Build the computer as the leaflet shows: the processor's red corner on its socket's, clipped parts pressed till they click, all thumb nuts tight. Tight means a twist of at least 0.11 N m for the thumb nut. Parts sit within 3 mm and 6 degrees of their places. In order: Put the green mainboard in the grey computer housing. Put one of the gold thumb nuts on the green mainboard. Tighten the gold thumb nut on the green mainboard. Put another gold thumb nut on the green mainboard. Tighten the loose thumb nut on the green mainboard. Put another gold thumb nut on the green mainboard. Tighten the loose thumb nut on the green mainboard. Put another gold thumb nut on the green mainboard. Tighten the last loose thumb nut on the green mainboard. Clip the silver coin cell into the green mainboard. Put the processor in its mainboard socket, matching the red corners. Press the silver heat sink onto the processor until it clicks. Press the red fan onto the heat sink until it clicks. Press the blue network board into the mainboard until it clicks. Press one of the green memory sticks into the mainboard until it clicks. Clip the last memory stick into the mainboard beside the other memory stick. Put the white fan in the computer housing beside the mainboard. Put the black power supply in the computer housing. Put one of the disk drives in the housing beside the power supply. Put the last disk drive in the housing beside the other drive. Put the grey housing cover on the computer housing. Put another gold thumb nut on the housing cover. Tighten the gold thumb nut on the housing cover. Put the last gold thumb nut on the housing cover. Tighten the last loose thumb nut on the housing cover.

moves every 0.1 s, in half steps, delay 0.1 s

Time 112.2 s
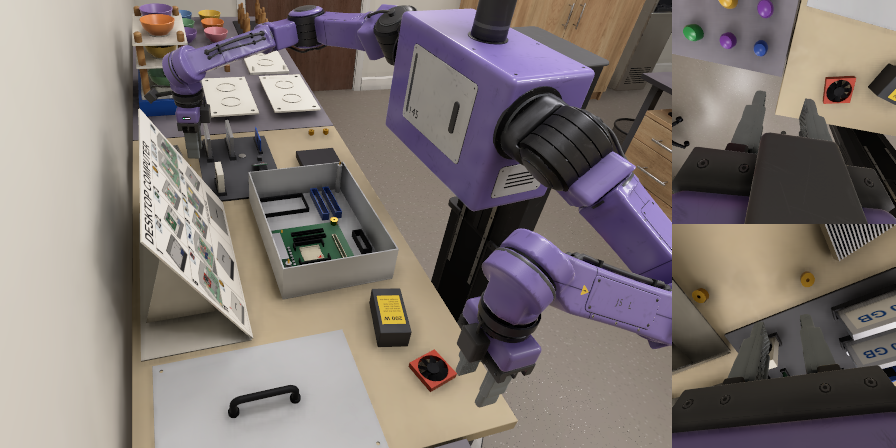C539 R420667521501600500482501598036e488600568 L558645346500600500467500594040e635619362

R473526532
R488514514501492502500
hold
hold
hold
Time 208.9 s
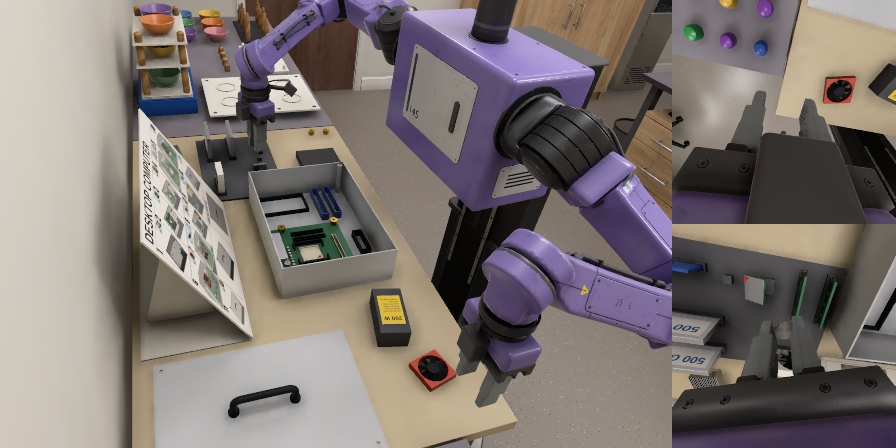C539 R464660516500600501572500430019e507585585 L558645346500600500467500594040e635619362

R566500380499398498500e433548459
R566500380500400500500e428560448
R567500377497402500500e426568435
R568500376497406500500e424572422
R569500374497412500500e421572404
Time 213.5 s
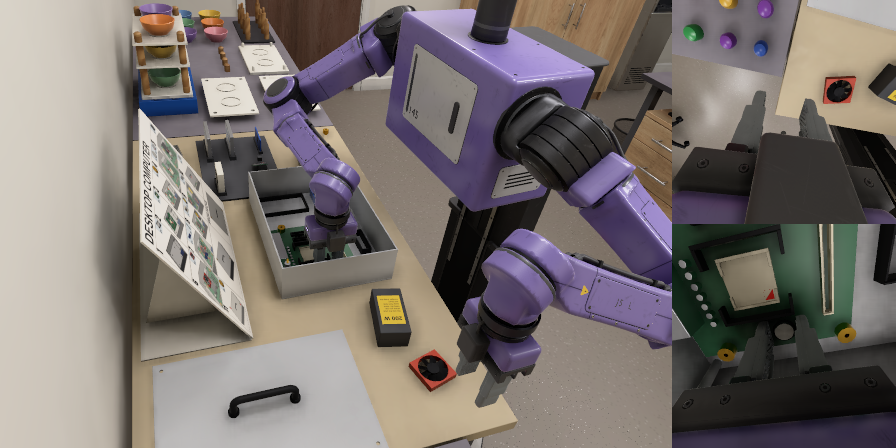C539 R508681437500600500595500531027e480625516 L558645346500600500467500594040e635619362

hold
hold
hold
R500498500
R500498500500500500497
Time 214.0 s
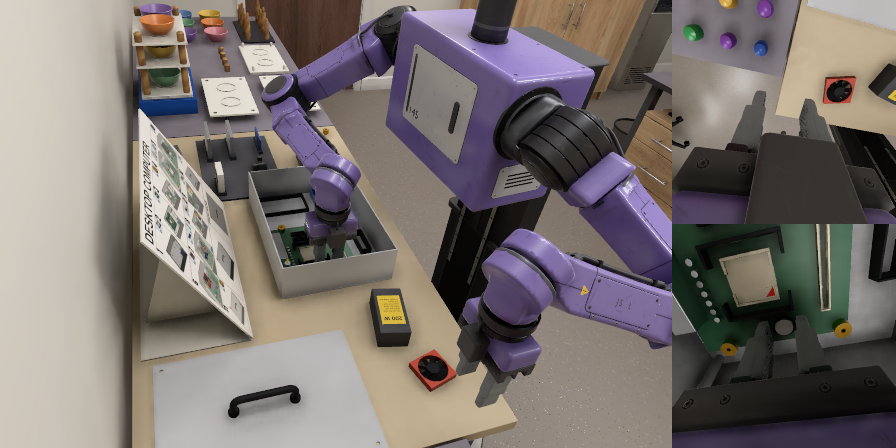C539 R508679437500600500595500531027e479624516 L558645346500600500467500594040e635619362

R500498500500500500509
R500500500500500500497
hold
R500500500500500500497
hold
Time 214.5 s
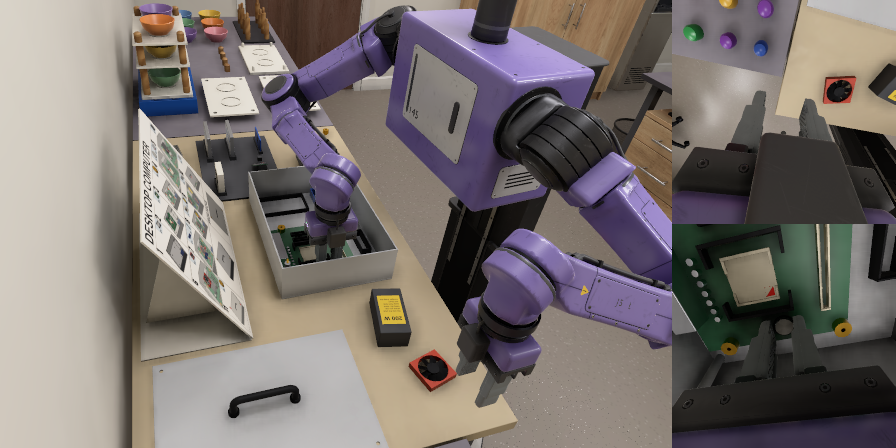C539 R508679437500600500595500531018e479624516 L558645346500600500467500594040e635619362

R500500500500500500497
hold
R498500501500500500497
hold
R500500500500500500497
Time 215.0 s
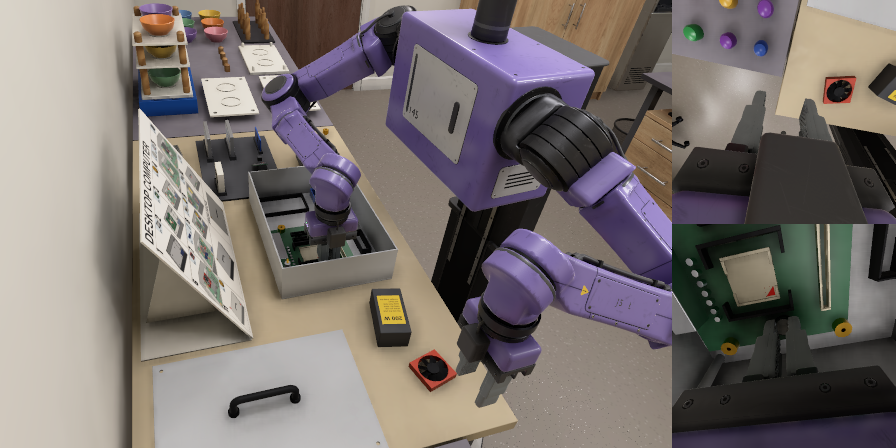C539 R508679437500600500595500531012e479624516 L558645346500600500467500594040e635619362

R500500500
R500502500
R500508500
R500512500
R500516500
R500514500
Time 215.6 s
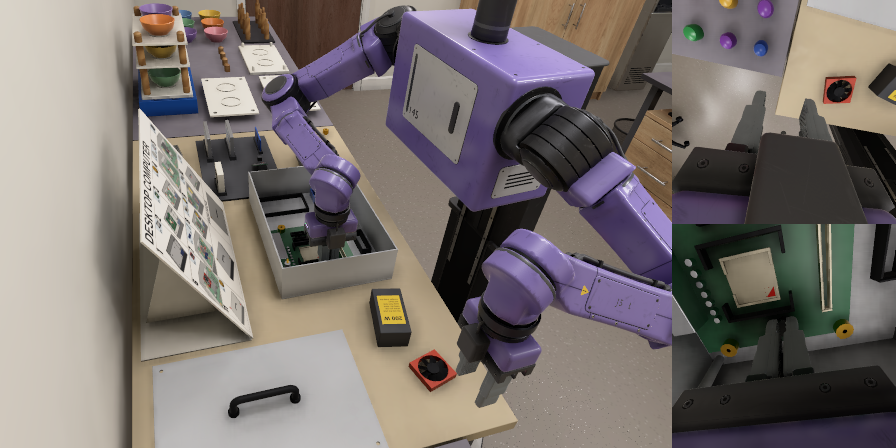C539 R508680437500600500595500531008e479625516 L558645346500600500467500594040e635619362

hold
hold
hold
R500488503e500500503
R496464508500498500500e492488506
R489434525500482500500e480470524
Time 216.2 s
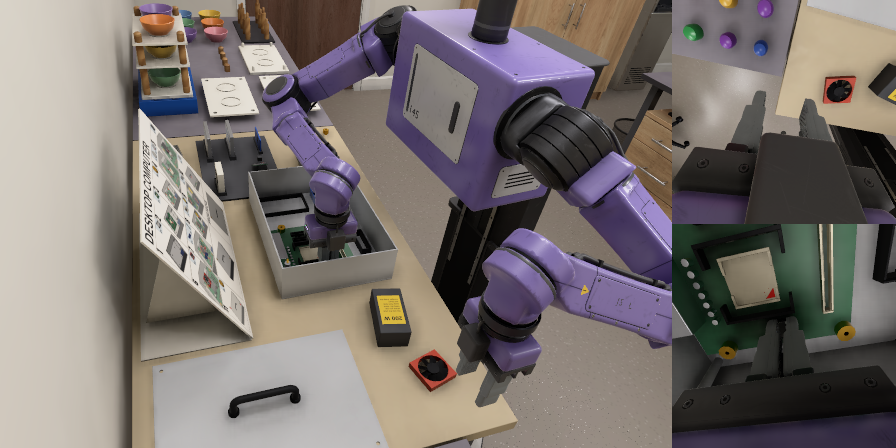C539 R508680437500600500595500531008e479624517 L558645346500600500467500594040e635619362

R477412546500464500540e473454544
R465414575500442500540e475450575
R453426596500426500532e487456601
R448446612500412500500e503464624
R444462620500402500500e520470636
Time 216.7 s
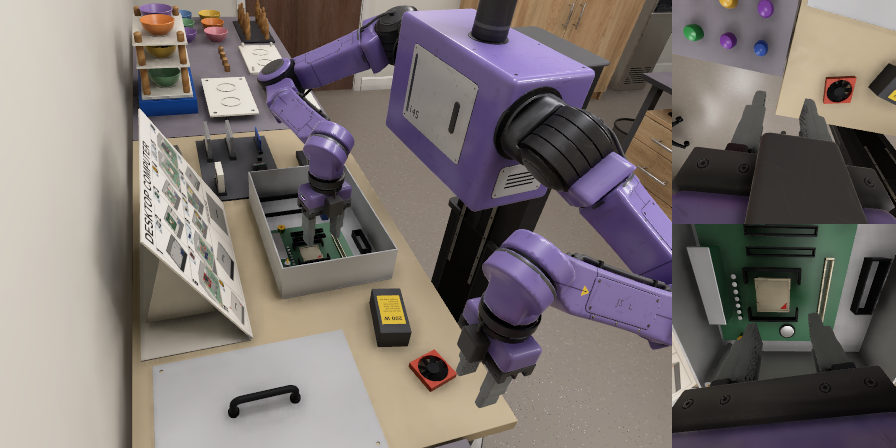C539 R503666447500600500584500554052e476617527 L558645346500600500467500594040e635619362

R443476625502398499500e536472642
R441486627503396500500e549468642
R441494627503396500500e559460640
R441498627501398502500e570450634
R439500628501404502500
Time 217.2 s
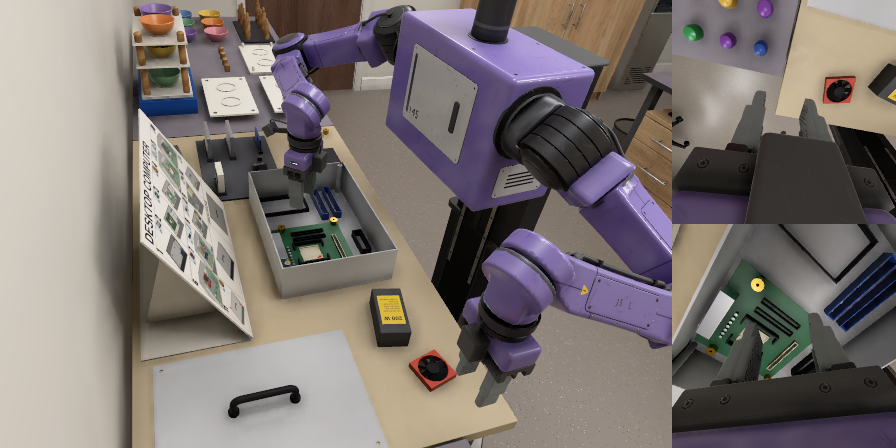C539 R491660472500600499529500596052e482611555 L558645346500600500467500594040e635619362

R439500628500414500500
R439500628500430500500
R441500627500448500500
R441502627501468502500
R441504627
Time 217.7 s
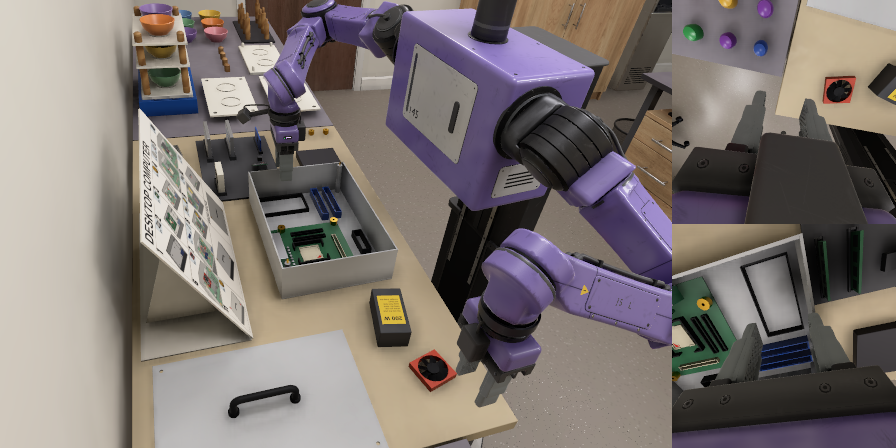C539 R478661500500600500470501596052e502591581 L558645346500600500467500594040e635619362

R440508625
R440514625500498500500
R442526618e547446518
R448536609e531462509
R461544583
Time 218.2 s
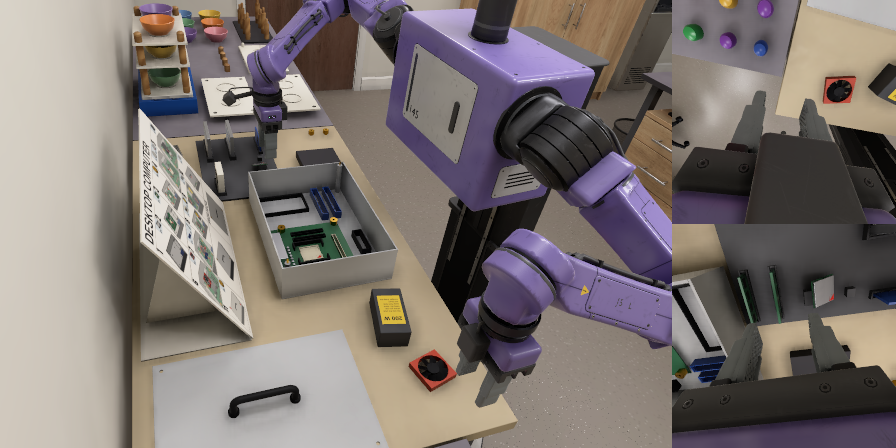C539 R465664525500600500466501594052e514577587 L558645346500600500467500594040e635619362

R476544552
R489532525
hold
hold
hold
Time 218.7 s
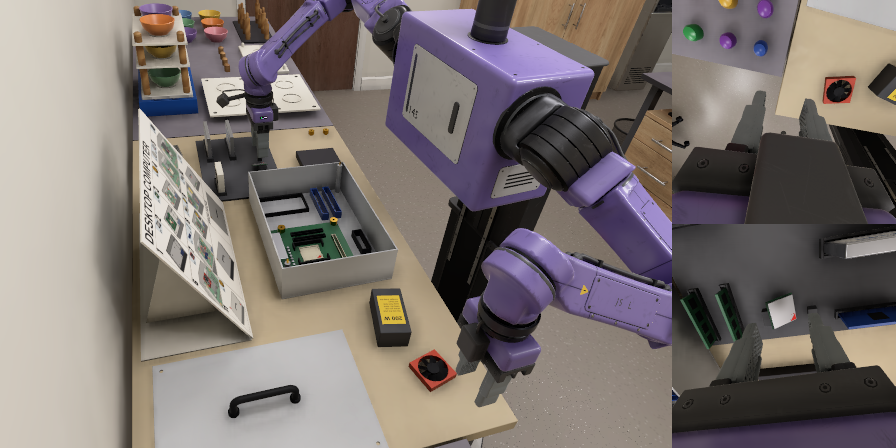C539 R461670534500600500466500594052e514577587 L558645346500600500467500594040e635619362

hold
R500502503502514496500
R499504506503530490500
R499506508503554483500
R501508509504572478497
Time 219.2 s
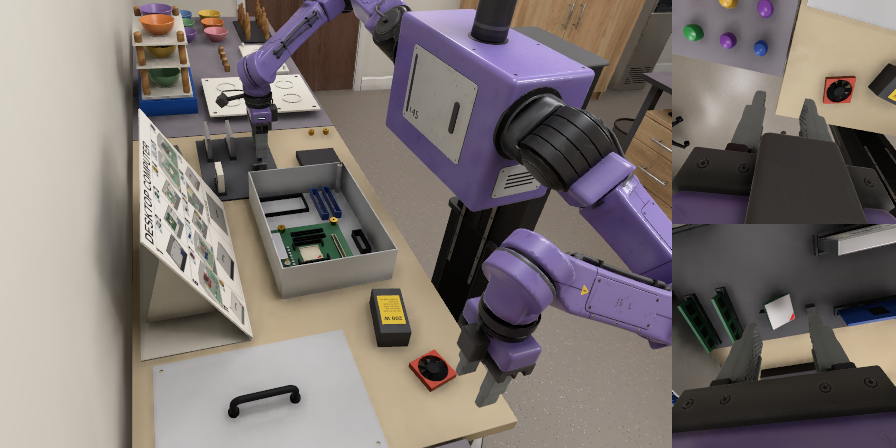C539 R461671535504600501479500598052e513579587 L558645346500600500467500594040e635619362

R501508509500586473509
R503508508498594470500
R500508507493596470500
R500508503489596471500
R497508502486596473500
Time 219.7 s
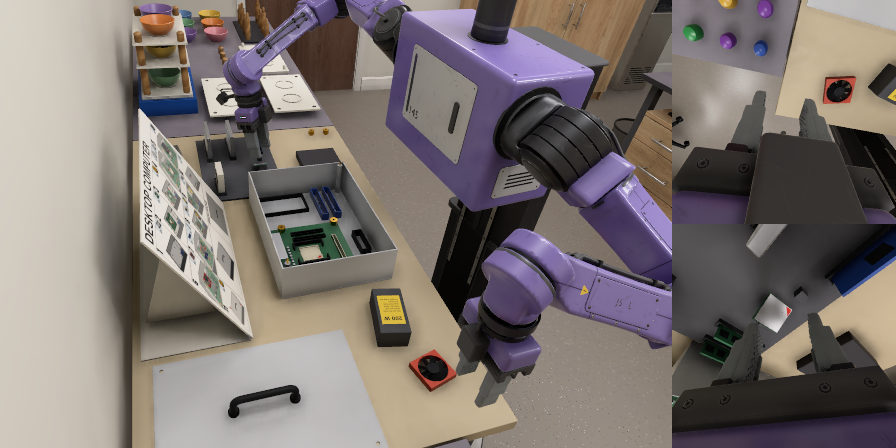C539 R461673536522597489542501591051e510582586 L558645346500600500467500594040e635619362

R496506501482596476500
R494506502480594480500e512480503
R491506501480588482500
R491506504481572487500
R491504504484554492500
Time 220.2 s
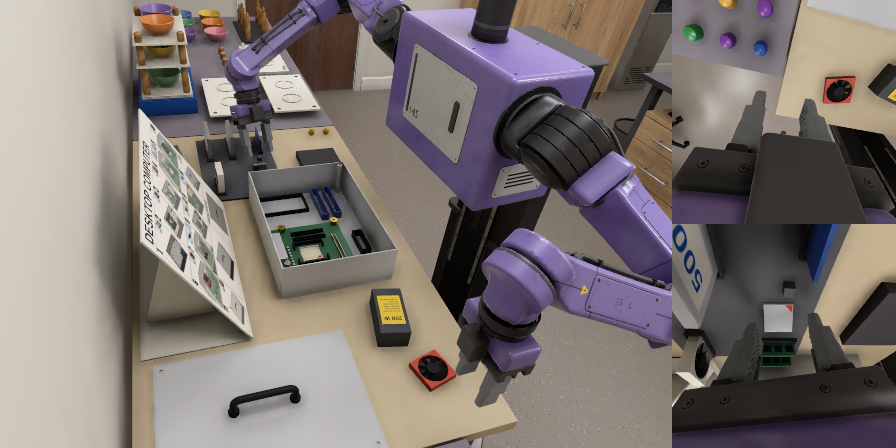C539 R460674536521590462588500548051e513579587 L558645346500600500467500594040e635619362

R492502503490532497500
hold
hold
hold
hold
R505514489
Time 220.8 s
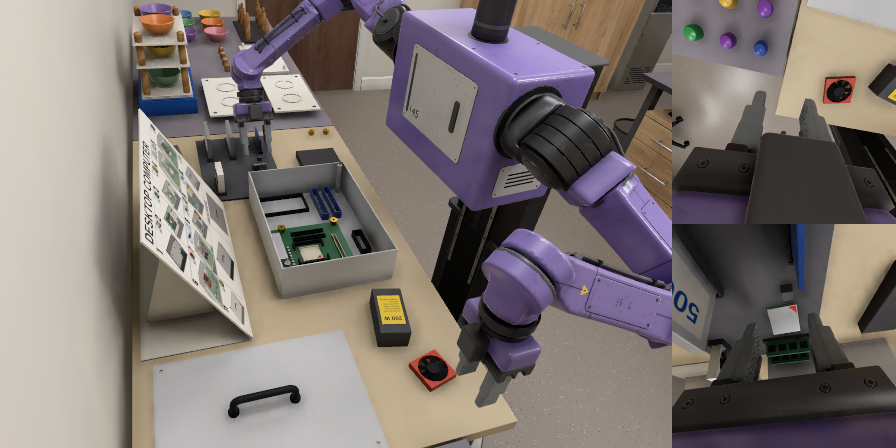C539 R459674537516588456594500535051e514578587 L558645346500600500467500594040e635619362

R509528481
R511536477
R507532483
R505520489
R501510494
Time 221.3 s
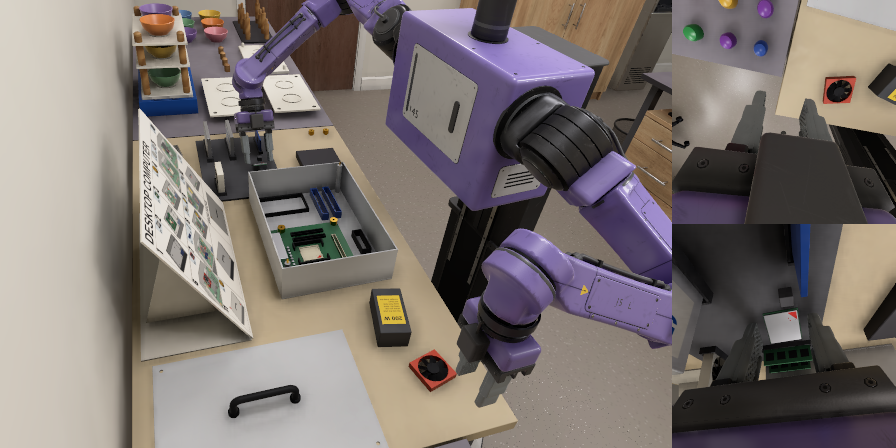C539 R461680533516588456594500535051e512580587 L558645346500600500467500594040e635619362

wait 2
R500500500
hold
R500500500500500500497
R500500500500500500508
hold
R500500500500500500497
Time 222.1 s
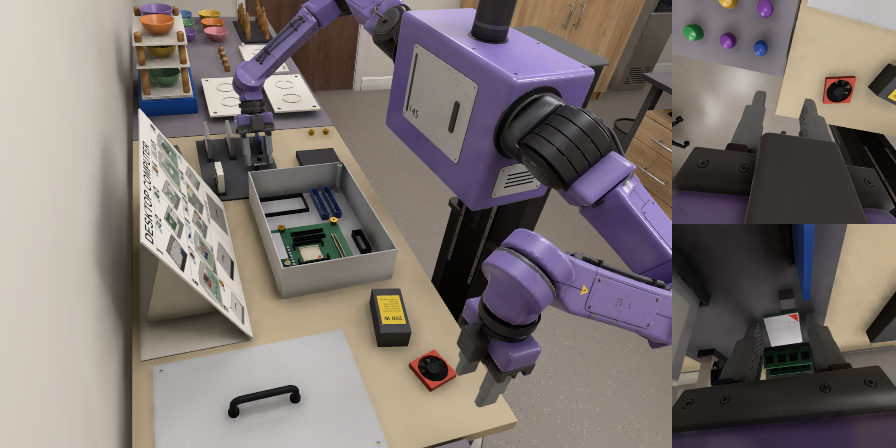C539 R461680533516588456594500535049e512581587 L558645346500600500467500594040e635619362

hold
hold
R500500500500500500497
hold
R500500500500500500497
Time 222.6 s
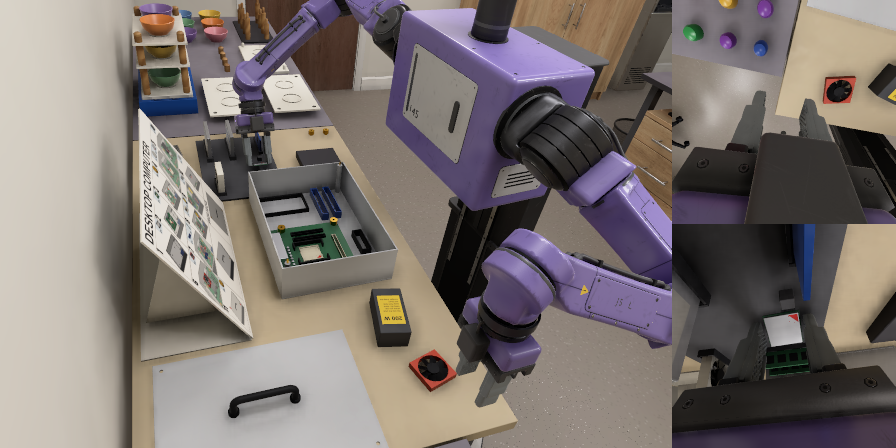C539 R461680533516588456594500535042e512581587 L558645346500600500467500594040e635619362

hold
R500500500500500500497
hold
hold
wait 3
R499486506503500500500
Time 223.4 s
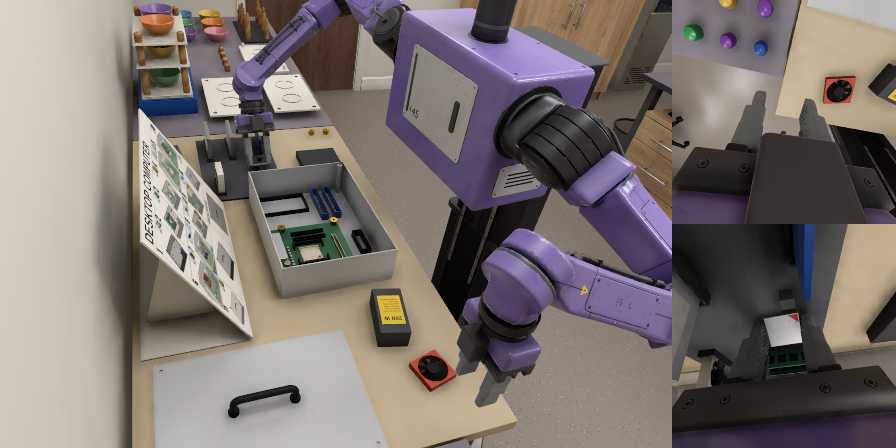C539 R461680533516588456594500535037e512581587 L558645346500600500467500594040e635619362

R497472510508500501500
R490466510519500506500
R485470506529500509500
R478480501537500513500
R474490499541500515500
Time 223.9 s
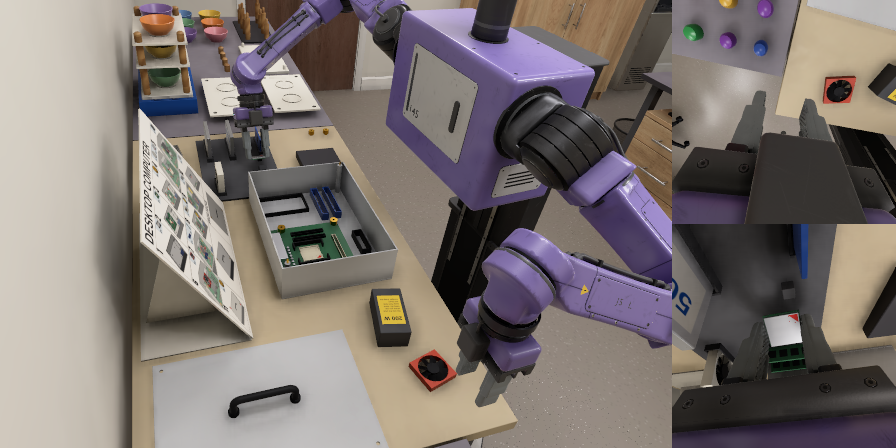C539 R459675534512594468594499535037e513578587 L558645346500600500467500594040e635619362

R470496497543500516500
R469500498543500516500
R465500493541500515500
R464504491536500516500
R467514489525500511500
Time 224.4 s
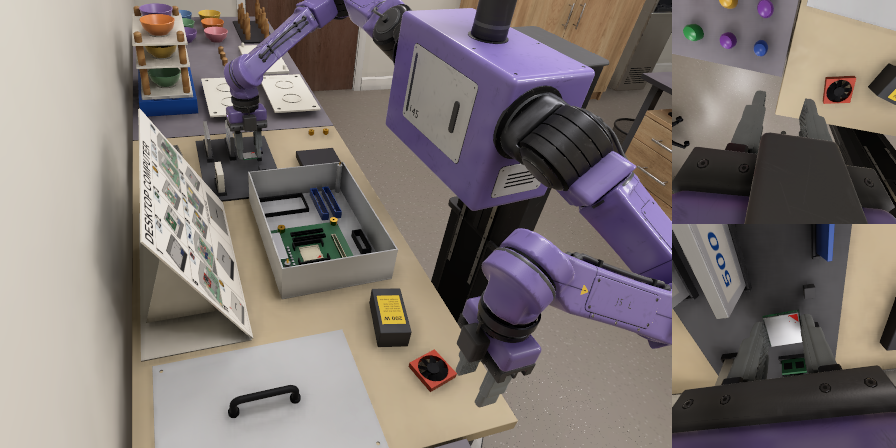C539 R452675534502600497594499535037e508584585 L558645346500600500467500594040e635619362

R477524492515500507500
R488524494
hold
hold
R500500500
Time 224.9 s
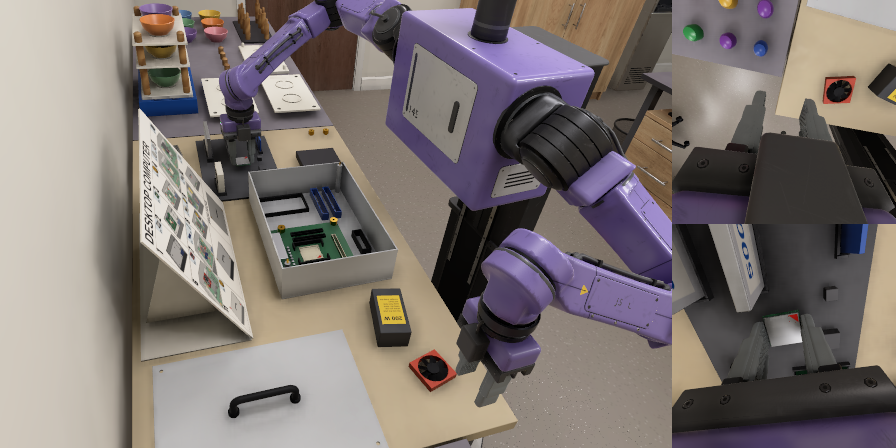C539 R449679532499600503594500535037e505588583 L558645346500600500467500594040e635619362

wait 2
R500508500
R500514500
R500518500
R500518500
R500516500
